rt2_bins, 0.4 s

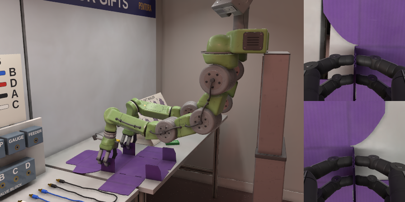R 631 -131 41, 18 0 -98, 1 -100 0, 0, tips 18 -8 130, 18 7 130, -18 7 130, -18 -8 130. L 628 111 42, 17 0 -98, 1 -100 0, 0, tips 18 8 130, 18 -7 130, -18 -6 130, -18 8 131. Base. Camera -97 1303 635, 37 -91 -20, -93 -37 0

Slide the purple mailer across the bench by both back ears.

0 128 128 128 128 128 128 240 128 122 129 128 137 130 128 137 130 128 119 131 128 128 128 128 128 128 240 128 134 129 128 119 130 128 120 130 128 137 131 128 128 128
